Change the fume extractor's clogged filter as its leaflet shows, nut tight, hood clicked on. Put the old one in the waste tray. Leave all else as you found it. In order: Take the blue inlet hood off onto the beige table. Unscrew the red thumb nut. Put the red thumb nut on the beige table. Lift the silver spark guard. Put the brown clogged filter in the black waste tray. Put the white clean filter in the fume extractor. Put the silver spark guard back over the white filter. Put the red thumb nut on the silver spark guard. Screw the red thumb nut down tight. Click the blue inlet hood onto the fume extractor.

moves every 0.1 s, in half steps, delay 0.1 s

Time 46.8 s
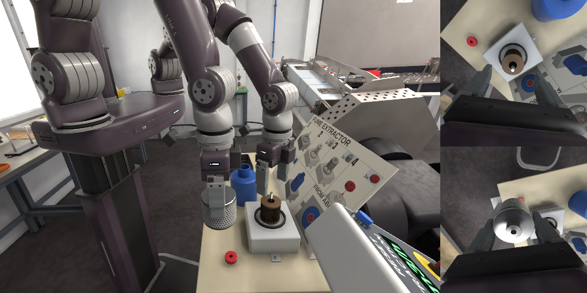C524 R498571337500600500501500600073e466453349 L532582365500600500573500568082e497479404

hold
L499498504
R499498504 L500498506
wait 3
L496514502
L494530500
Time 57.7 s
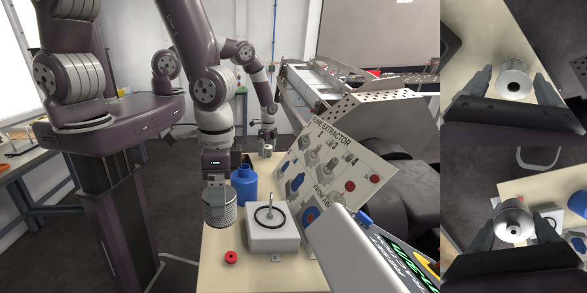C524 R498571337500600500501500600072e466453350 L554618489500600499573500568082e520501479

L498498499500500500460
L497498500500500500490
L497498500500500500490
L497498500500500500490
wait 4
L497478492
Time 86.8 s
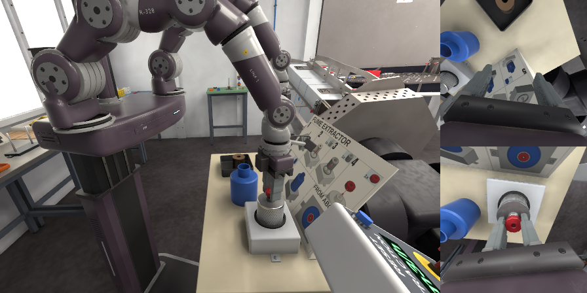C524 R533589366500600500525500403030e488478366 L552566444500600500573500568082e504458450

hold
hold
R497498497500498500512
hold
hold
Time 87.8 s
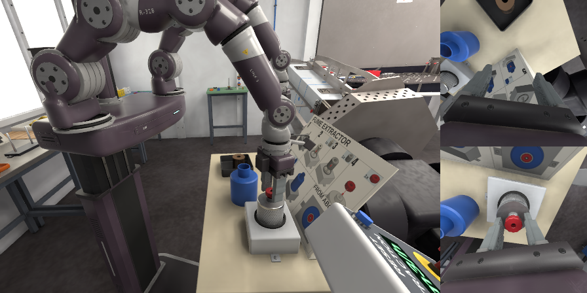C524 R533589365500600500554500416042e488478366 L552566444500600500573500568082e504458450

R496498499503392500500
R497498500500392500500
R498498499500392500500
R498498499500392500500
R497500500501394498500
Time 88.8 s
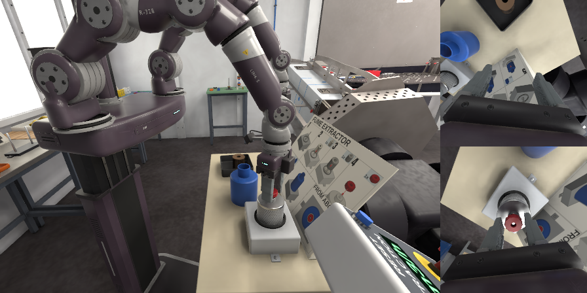C524 R533589365500600500547500588042e488478366 L552566444500600500573500568082e504458450

R496498499500394500500
R497498500501392498500
R497498500500392500500e508498499 Le503504500
R498498499500392500500
R498500499500392500500
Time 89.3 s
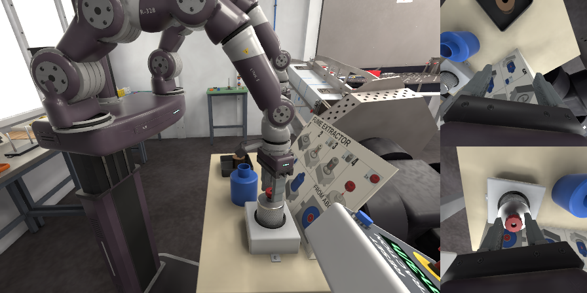C524 R532589366500600500448500586042e489477366 L552566444500600500573500568082e504458450

R498498499500392500500
R497498500500392500500
R497498500501392498500
R497498500503392500500
R497498497500394500500
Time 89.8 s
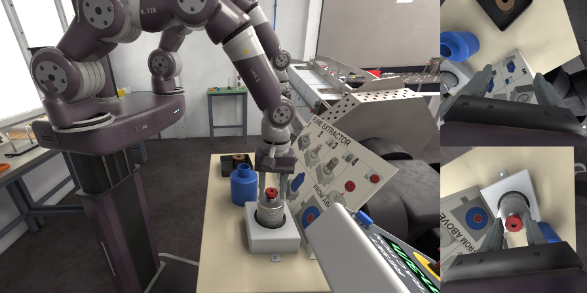C524 R533589366500600500400500508042e489477366 L552566444500600500573500568082e504458450

R497498497500392500500
R497498500500392500500
R497498500501392498500
R497498500501394498500
R498498499500400500500
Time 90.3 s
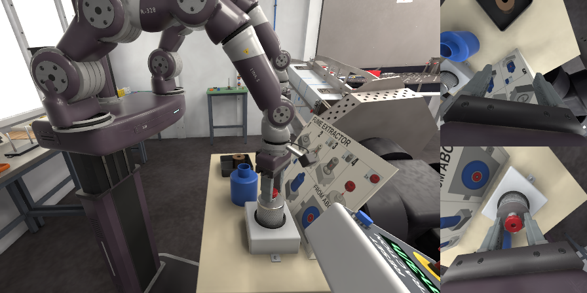C524 R532589365500600500451500413042e489477366 L552566444500600500573500568082e504458450

R498498499500438500500
hold
R497498500500498500500
R497498500500500500460
R497498500501500498460
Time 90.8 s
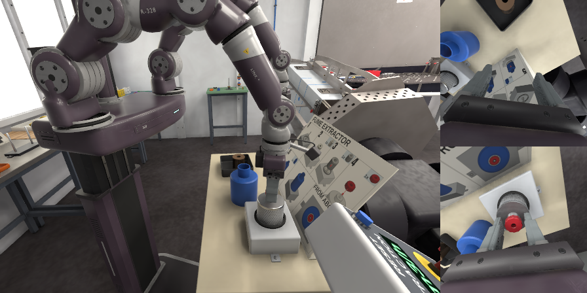C524 R533589366500600500477500403042e489477366 L552566444500600500573500568082e504458450

R497498497501500498467
hold
R497498500500508500500
R497500500500548500500
R497500500500588500500
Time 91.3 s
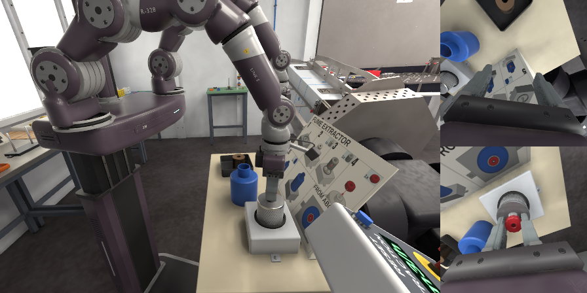C524 R533589365500600500462500408031e489477366 L552566444500600500573500568082e504458450

R497500500500604500500
R497500500500608500500
R497500500500608500500
R497500500500608500500
R498500499499608502500
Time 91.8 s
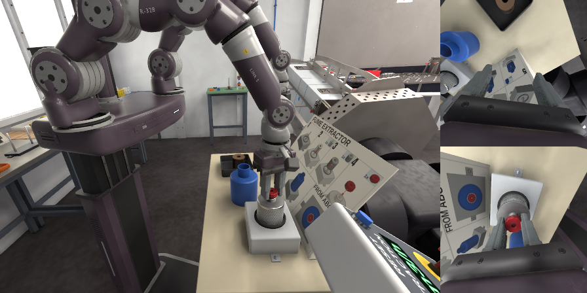C524 R532589365500600500403500475031e489477366 L552566444500600500573500568082e504458450

R498500499499608502500
R498500499499608502500
R498500499500606500500
R498500499500608500500
R498500499499608502500
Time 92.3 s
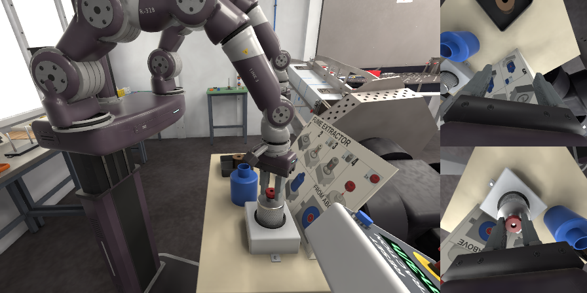C524 R532589365500600500437500578031e489477366 L551566444500600500573500568082e504458450

R498500499499608502500
R500500500498608499500
R498500499498608499500
R498500499498608499500
R500500497497608500500
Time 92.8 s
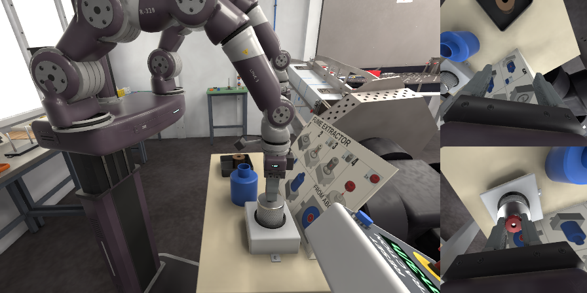C524 R532590366500600500535500594030e489478366 L551566444500600500573500568082e504458450

R500500497497608500500
R500500497497608500500
R500500497499606502500
R500500497499606502500
R500500497499608502500
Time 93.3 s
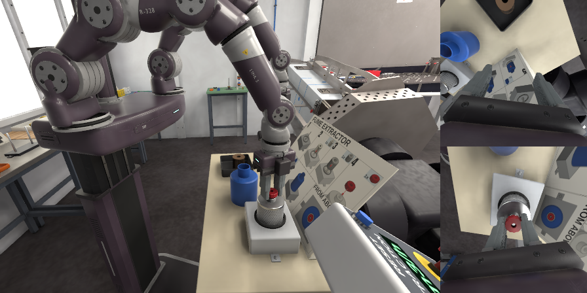C524 R532590366500600500596500527030e489478366 L551566444500600500573500568082e504458450

R500500497499608502500
R497500497499608502500
R497500497499608502500
R497500497499608502500
R497500497499608502500
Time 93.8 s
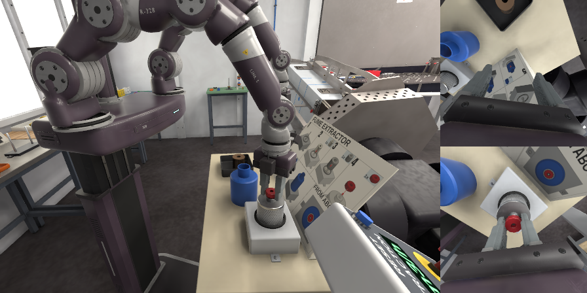C524 R533590366500600500572500431030e489478366 L552566444500600500573500568082e504458450

R497500497499600502500
R497500497500562500500
hold
hold
hold
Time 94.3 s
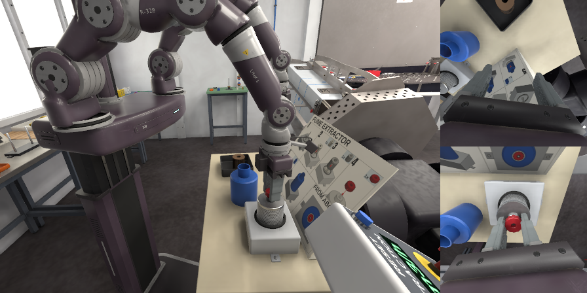C524 R533590366500600501521501402030e489478366 L552566444500600500573500568082e504458450

R497500497498500499512
hold
hold
hold
R499498502500476500500
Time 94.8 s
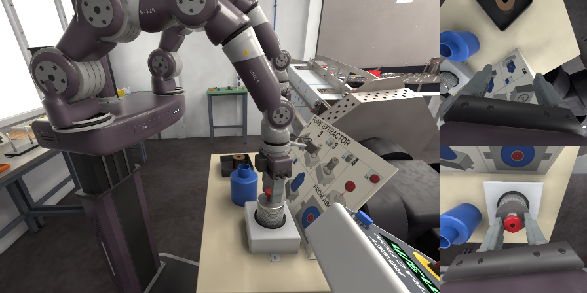C524 R532590365500600500521500402042e489478366 L552566444500600500573500568082e504458450

R497498500500434500500
R497498500500406500500
R497498500502398501500
R498498499502398501500
R498498499501398498500
